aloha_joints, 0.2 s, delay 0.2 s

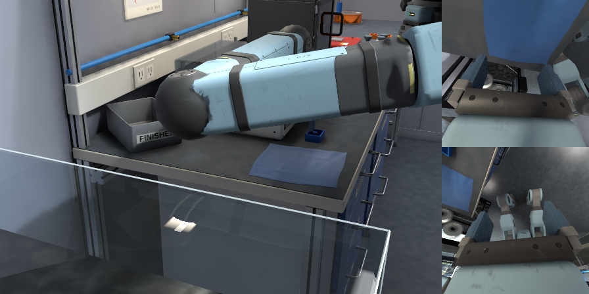R joints 90 20 -82 104 -87 98 -96, 510 -20 249, 0 0 -100, 0 -100 0, 94. L joints 65 62 -70 118 79 -93 13, 500 338 121, 0 0 -100, -65 -76 0, 94. Torso joints 293. Camera -410 851 499, 86 -33 -39, -36 -93 0
[1.129, 1.083, -1.215, 2.057, 1.375, -1.632, 0.230, 1.00, 1.579, 0.353, -1.427, 1.819, -1.526, 1.712, -1.672, 1.00, 0.293]

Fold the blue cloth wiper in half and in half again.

[1.102, 1.006, -1.237, 1.900, 1.319, -1.586, 0.136, 0.54, 1.579, 0.354, -1.426, 1.819, -1.526, 1.711, -1.672, 1.00, 0.293]
